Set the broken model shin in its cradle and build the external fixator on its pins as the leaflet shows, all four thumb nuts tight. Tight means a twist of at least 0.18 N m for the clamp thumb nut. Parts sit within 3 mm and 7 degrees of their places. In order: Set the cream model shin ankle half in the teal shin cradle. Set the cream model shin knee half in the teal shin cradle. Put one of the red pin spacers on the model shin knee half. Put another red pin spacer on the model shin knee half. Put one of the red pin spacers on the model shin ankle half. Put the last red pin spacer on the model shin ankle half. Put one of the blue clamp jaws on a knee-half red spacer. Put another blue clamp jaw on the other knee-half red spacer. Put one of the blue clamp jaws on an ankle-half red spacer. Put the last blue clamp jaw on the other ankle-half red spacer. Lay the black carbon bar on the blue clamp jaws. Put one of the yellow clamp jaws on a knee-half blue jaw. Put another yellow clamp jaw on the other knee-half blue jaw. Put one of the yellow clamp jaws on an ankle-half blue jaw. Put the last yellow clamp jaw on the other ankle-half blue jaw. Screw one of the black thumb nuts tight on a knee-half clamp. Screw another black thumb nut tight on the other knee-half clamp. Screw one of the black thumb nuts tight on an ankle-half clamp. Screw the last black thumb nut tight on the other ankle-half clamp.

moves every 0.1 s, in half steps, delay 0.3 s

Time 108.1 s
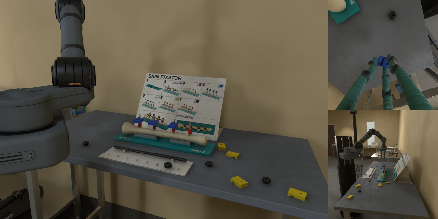C515 R409578532500600501475501403035e426474481

R627486460498576499500
R626488462498576499500
R624490461498574499500
R624492461498574499500
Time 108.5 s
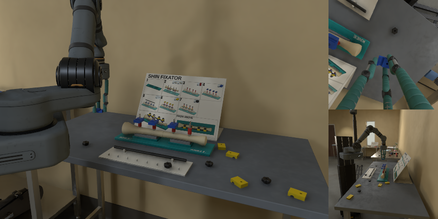C515 R436574524500600501426500433035e442469472

R626492462500574500500
R628492462501576498500
R626494462499576497500
R623496463499574497500
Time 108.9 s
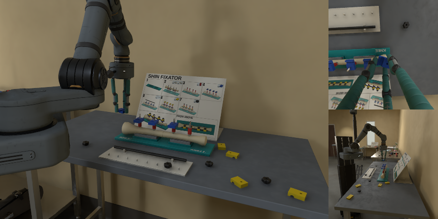C515 R464572515499600500401499483035e457467464

R623498465501572498500
R623496465501568498500
R623496463500562500500
R619500464501550498500
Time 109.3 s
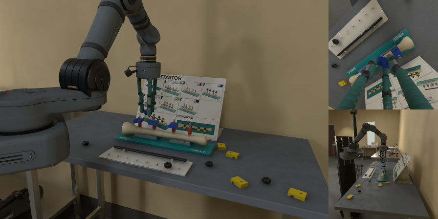C515 R491570507500600500408500540035e470469460

R607502468501536498500
R578502477501520498500
R552502485499508497500
R525508494
